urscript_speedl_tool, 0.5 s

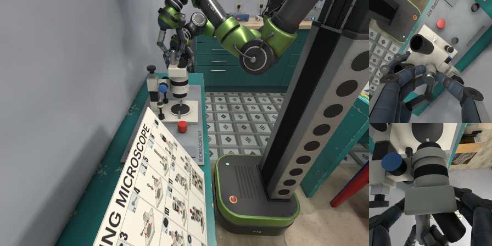R -29 266 726, -6 57 -82, 100 2 -6, 65, tips 0 -41 144, 12 41 146, -12 41 146. L -50 206 704, 0 100 0, -88 0 -47, 16, tips 0 17 145, 12 -16 146, -12 -16 146. Base. Camera 1279, -1 62 79, 100 2 0

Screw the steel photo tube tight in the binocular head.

speedl(in_tool([0.000, 0.000, 0.000, 0.00, 0.00, 0.00]), a=5) # right
rq_move(153) # right
set_thumb([0.000, 0.000, 0.000]) # right
set_index([0.000, 0.000, 0.000]) # right
set_middle([0.000, 0.000, 0.000]) # right
speedl(in_tool([0.001, -0.002, 0.000, -0.01, 0.00, 0.53]), a=5) # left
rq_move(253) # left
set_thumb([0.000, 0.000, 0.000]) # left
set_index([0.000, 0.000, 0.000]) # left
set_middle([0.000, 0.000, 0.000]) # left
set_base([0.000, 0.000, 0.000])
